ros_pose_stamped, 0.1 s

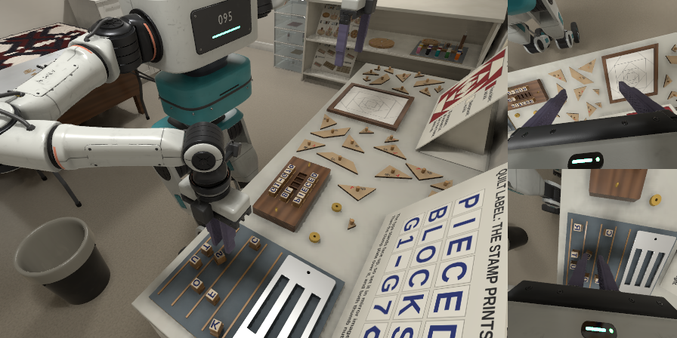R 404 -326 861, 0 0 -100, 100 9 0, 24. L 339 340 1037, 0 0 -100, 0 100 0, 128. Base. Camera 691 -540 1387, -49 56 -67, 77 63 -4
right_pose: {position: {x: 0.4042, y: -0.3262, z: 0.8612}, orientation: {x: -0.673, y: -0.740, z: -0.001, w: 0.001}}
right_gripper: {position: 0.0241}
left_pose: {position: {x: 0.3392, y: 0.3400, z: 1.0370}, orientation: {x: -0.001, y: 1.000, z: -0.001, w: 0.000}}
left_gripper: {position: 0.1280}
base: {forward: 0.0000, left: 0.0000, turn_left: 0.000}

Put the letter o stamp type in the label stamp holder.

right_pose: {position: {x: 0.4028, y: -0.3664, z: 0.8602}, orientation: {x: -0.676, y: -0.737, z: -0.001, w: 0.001}}
left_pose: {position: {x: 0.3393, y: 0.3401, z: 1.0370}, orientation: {x: -0.001, y: 1.000, z: 0.000, w: 0.000}}
